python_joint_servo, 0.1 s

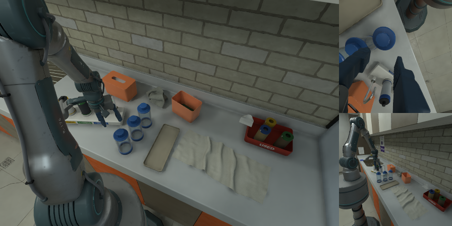R joints -40 20 131 1 28 -16, 331 257 224, 0 1 -100, -82 57 1, 58. Torso joints 391. Base. Camera 49 -263 901, 56 33 -76, 53 -85 1
arm.servo_j([-0.702, 0.355, 2.288, 0.021, 0.492, -0.279])
arm.gripper.move(0.058)
torso.move(0.391)
base.move(0.000, 0.000, 0.000)

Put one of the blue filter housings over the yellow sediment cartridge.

arm.servo_j([-0.636, 0.368, 2.344, 0.000, 0.433, -0.352])
